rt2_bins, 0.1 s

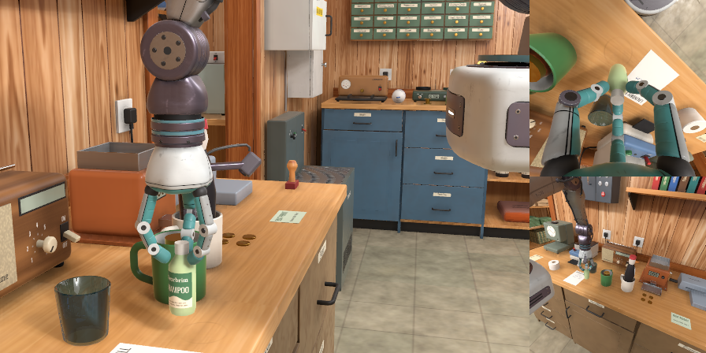R 440 44 966, 0 0 -100, -9 100 0, 25, tips 0 -19 123, 16 9 122, -17 10 122. Camera 179 689 1194, 24 -95 -20, -97 -24 0

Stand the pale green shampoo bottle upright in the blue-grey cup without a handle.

0 142 132 135 128 128 128 234 128 128 128 128 128 128 128 128 128
